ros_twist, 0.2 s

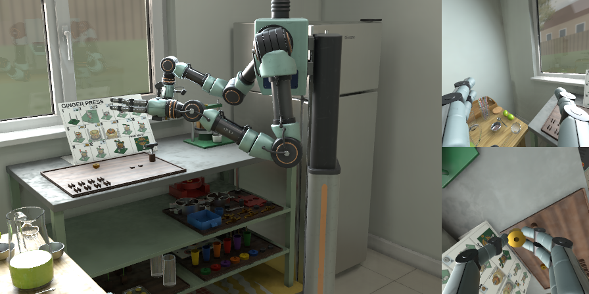R 565 -403 201, 12 -2 -99, -27 96 -6, 19, tips 0 -18 144, 12 18 146, -12 18 146. L 547 255 373, 100 -2 9, -1 -99 -17, 126, tips 0 75 145, 12 -74 147, -12 -74 147. Base. Camera 37 1794 650, 12 -96 -26, -99 -12 -1

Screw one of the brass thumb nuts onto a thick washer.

right_twist: {linear: {x: 0.004, y: -0.009, z: -0.006}, angular: {x: 0.00, y: 0.00, z: 0.00}}
right_gripper: {position: 0.005}
right_thumb: {thumb_x: 0.000, thumb_y: 0.000, thumb_z: 0.000}
right_index: {index_x: 0.000, index_y: 0.000, index_z: 0.000}
right_middle: {middle_x: 0.000, middle_y: 0.000, middle_z: 0.000}
left_twist: {linear: {x: 0.005, y: -0.011, z: 0.000}, angular: {x: 0.00, y: 0.00, z: 0.00}}
left_gripper: {position: 0.126}
left_thumb: {thumb_x: 0.000, thumb_y: 0.000, thumb_z: 0.000}
left_index: {index_x: 0.000, index_y: 0.000, index_z: 0.000}
left_middle: {middle_x: 0.000, middle_y: 0.000, middle_z: 0.000}
cmd_vel: {linear: {x: 0.026, y: -0.084}, angular: {z: -0.47}}
